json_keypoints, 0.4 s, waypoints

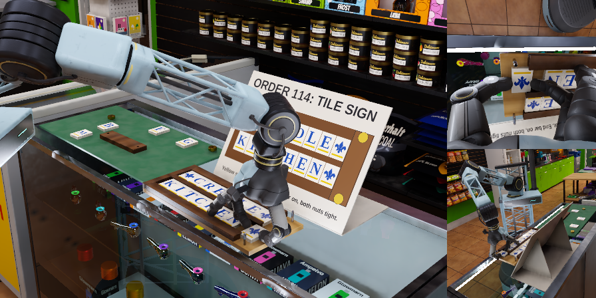R 798 -139 20, -12 11 -99, -71 68 16, 32, tips 0 -29 157, 30 108 169, 0 27 161, -30 108 169. Camera 817 -1238 678, -7 92 -39, 100 8 1
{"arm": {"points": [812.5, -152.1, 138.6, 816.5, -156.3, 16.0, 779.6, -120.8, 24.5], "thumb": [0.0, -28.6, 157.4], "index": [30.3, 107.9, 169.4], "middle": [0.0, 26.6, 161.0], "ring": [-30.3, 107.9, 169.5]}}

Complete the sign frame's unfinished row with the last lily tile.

{"arm": {"points": [806.6, -146.6, 140.0, 811.2, -151.5, 17.2, 773.0, -114.8, 26.0], "thumb": [0.0, -29.7, 157.4], "index": [30.3, 106.5, 170.0], "middle": [0.0, 27.7, 161.0], "ring": [-30.3, 106.4, 170.1]}}
